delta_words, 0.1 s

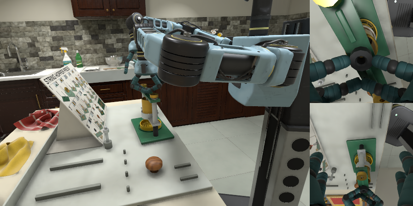R -78 136 853, 5 97 -25, 98 0 21, 112, tips 18 -66 131, 19 66 131, -19 66 131, -19 -66 131. L -37 203 665, 0 100 0, 99 0 -14, 25, tips 19 20 109, 19 -21 108, -19 -6 108, -19 6 107. Base. Camera 377, -1 34 94, 100 4 0

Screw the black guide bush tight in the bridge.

R right 0 tipaway 0t500500500i500500500m500500500r500500500 L left 4 away 1 cw 12 close 15t500496498i500507496m500504497r500496497 B500500500
